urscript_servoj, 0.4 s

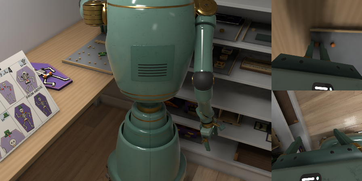R joints -41 -6 14 83 152 33 118, -29 -339 468, 0 -29 -96, -84 52 -16, 110. L joints 90 18 -93 35 117 -93 6, 665 253 807, 0 0 -100, -62 -78 0, 21. Torso joints 261. Base. Camera -1276 98 1648, 83 -2 -56, -3 -100 0
servoj([-0.7207, -0.1051, 0.2483, 1.4492, 2.6583, 0.5753, 2.0600]) # right
rq_move(0) # right
servoj([1.5650, 0.3111, -1.6253, 0.6088, 2.0406, -1.6156, 0.1127]) # left
rq_move(207) # left
set_torso([0.261])
set_base([0.000, 0.000, 0.0000])

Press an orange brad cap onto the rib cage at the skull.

servoj([1.5564, 0.3078, -1.6238, 0.5999, 2.0334, -1.6052, 0.1032]) # left
